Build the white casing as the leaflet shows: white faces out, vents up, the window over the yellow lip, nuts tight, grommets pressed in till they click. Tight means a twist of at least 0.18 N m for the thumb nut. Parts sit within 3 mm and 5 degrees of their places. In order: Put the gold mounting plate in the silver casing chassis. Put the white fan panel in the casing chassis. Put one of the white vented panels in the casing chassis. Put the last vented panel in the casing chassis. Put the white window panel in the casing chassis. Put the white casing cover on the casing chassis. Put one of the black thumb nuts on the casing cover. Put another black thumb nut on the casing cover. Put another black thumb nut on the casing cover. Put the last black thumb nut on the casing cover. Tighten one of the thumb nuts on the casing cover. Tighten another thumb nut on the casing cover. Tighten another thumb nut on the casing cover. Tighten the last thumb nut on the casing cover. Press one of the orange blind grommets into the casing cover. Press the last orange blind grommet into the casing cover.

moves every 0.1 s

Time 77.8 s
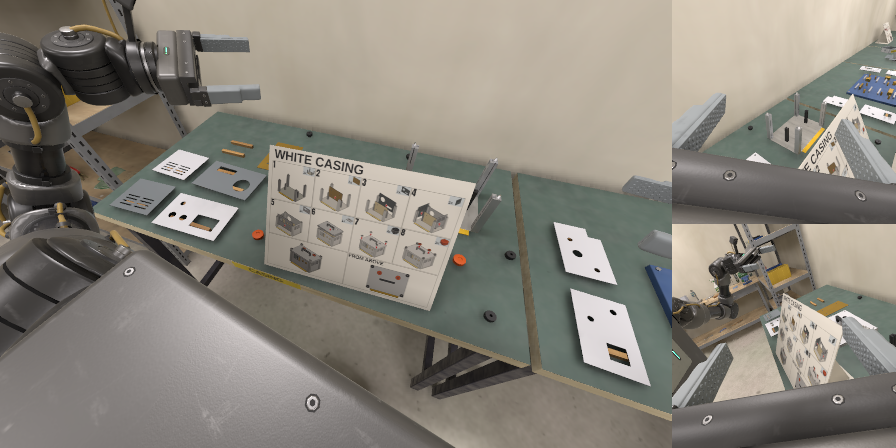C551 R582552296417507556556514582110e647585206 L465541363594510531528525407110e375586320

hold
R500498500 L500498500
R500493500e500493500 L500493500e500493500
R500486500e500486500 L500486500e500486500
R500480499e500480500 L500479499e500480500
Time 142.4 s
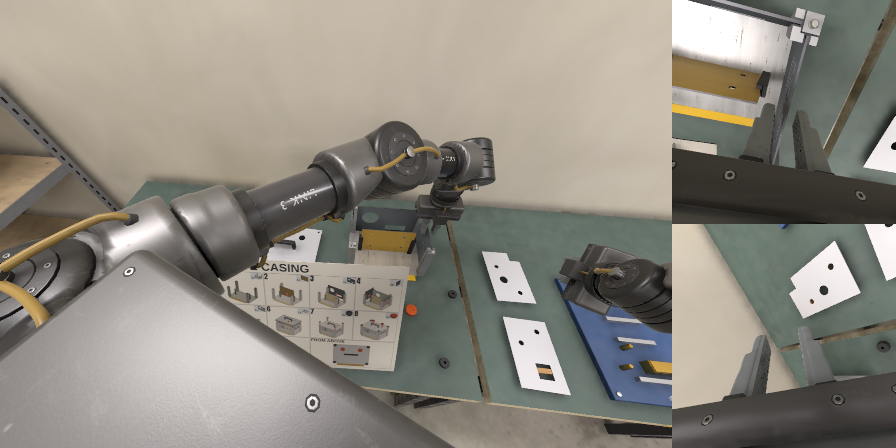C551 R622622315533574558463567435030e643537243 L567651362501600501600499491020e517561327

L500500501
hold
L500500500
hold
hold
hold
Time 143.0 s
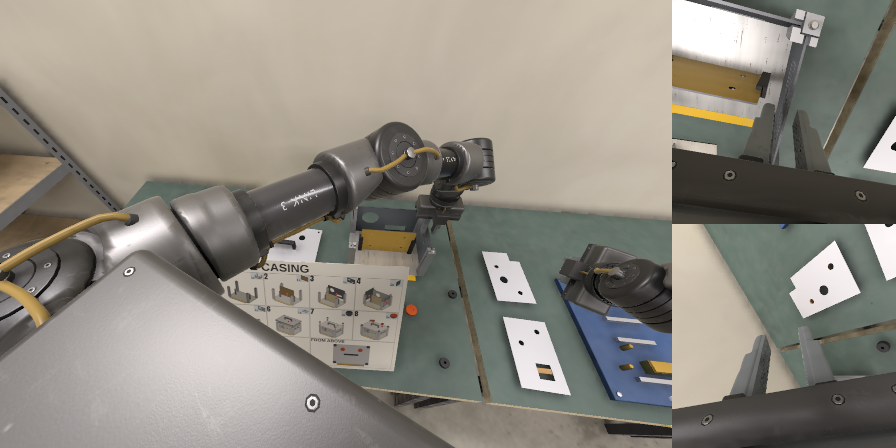C551 R622622315533574558463567435030e643537243 L567651362501600501600499491020e517561327

L500491500
L500481500
L500472500
L499471499
L499480500
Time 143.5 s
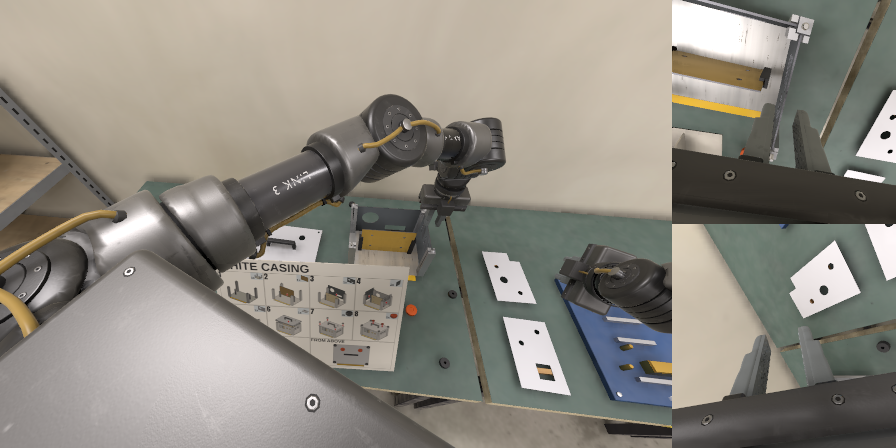C551 R622622315533574558463567435030e643537243 L567641362501600502600499491020e515554329

hold
hold
hold
B501500505
B503500518
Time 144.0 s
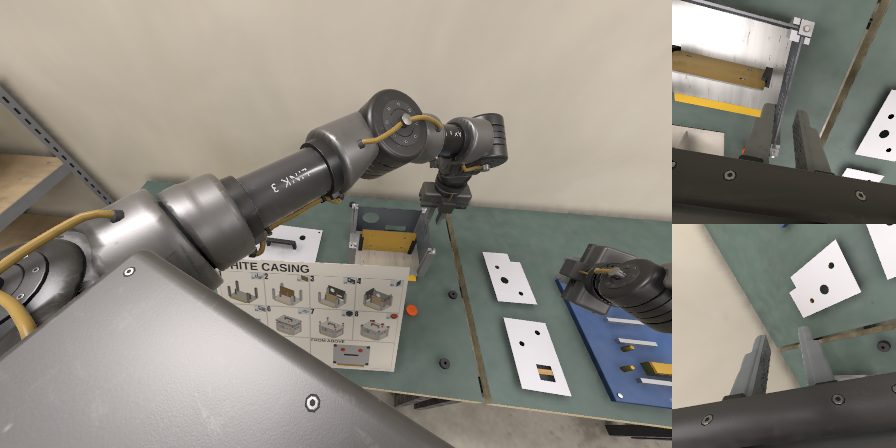C551 R622622315533574558463567435030e643537242 L567640363501600501600499491020e515552330

R499500501 B506500537
R498500503 L498500503 B508500553
R497500505 B510501561
L497501503 B510501560
R499499501500499500500 B508500551
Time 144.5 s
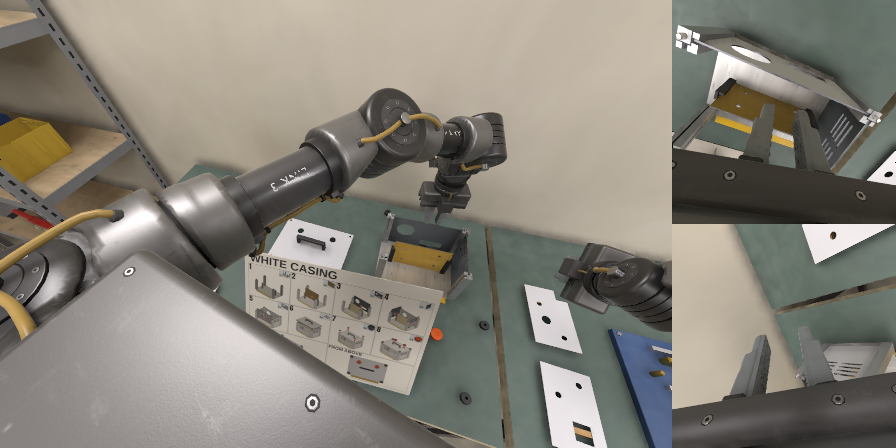C551 R622622315533574558464567435030e643537238 L567640362501600501600499491020e517552328

R500499497 B505500535
R501499495500500500500 B502500516
R502499494 L503498495 B491500501
B475500493
B461501490
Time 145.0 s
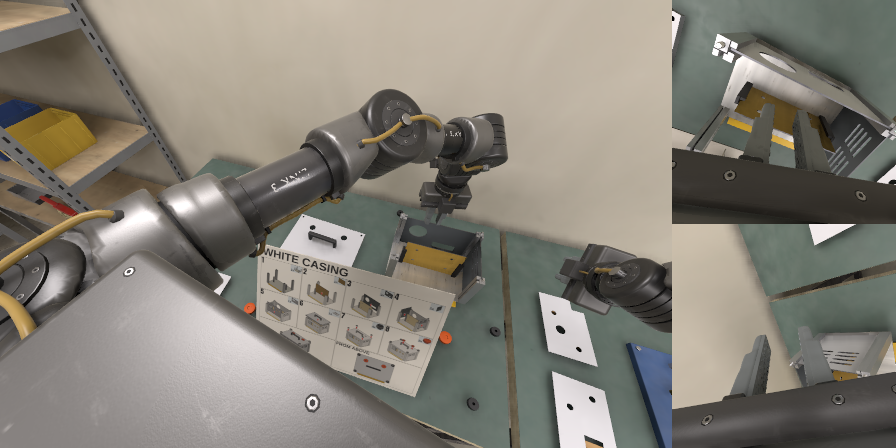C551 R621623314532575558463566434030e642537242 L566641361500600500600500491020e513552329

R496496494 B456501489
B460500491
L497497498 B473500495
hold
hold
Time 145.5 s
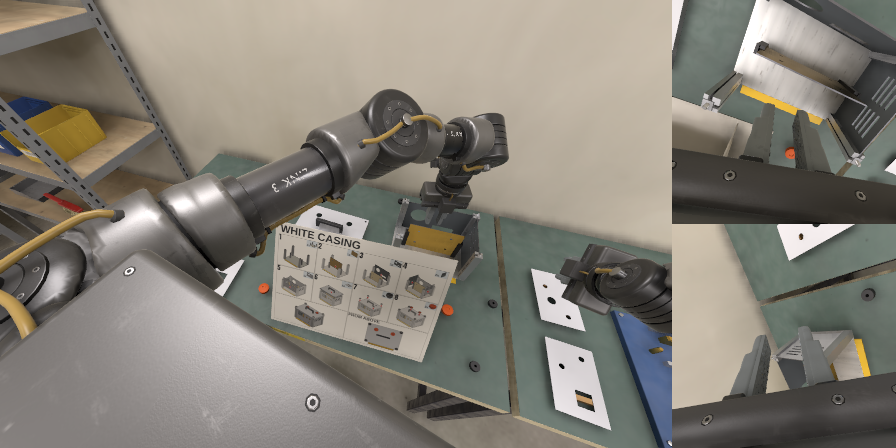C550 R623621316533574559464567435030e644537245 L568639363501600502600499491020e516552332

hold
hold
hold
hold
hold
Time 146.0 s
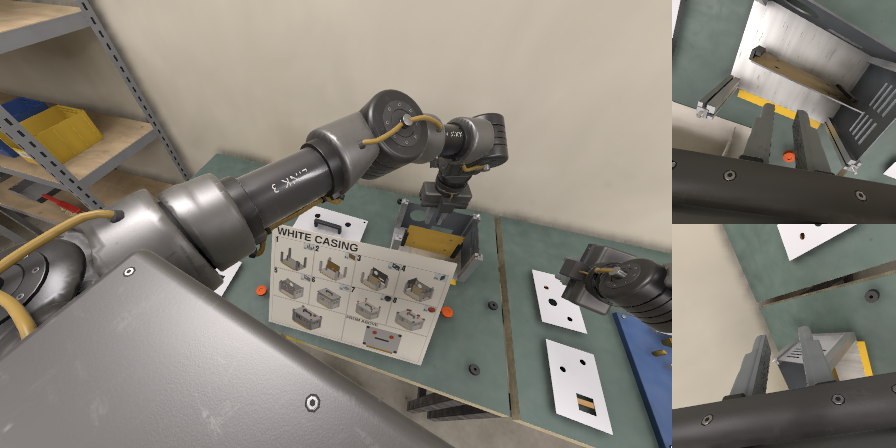C551 R622621316533574558464567435030e644537244 L567639363501600502600499491020e516552331

hold
hold
hold
L485499506500500502500
L467498513500500504500
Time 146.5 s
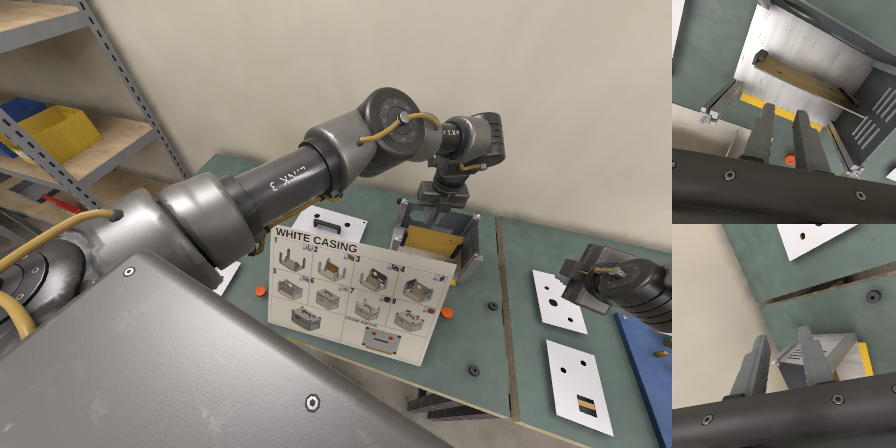C551 R622622315533575558464567435030e642537242 L563640364499600501600501491020e513552331

L450498524499499507500
L440500531498499509500
L435501534498499509500
L432501533498500509500
L432500528498499507500
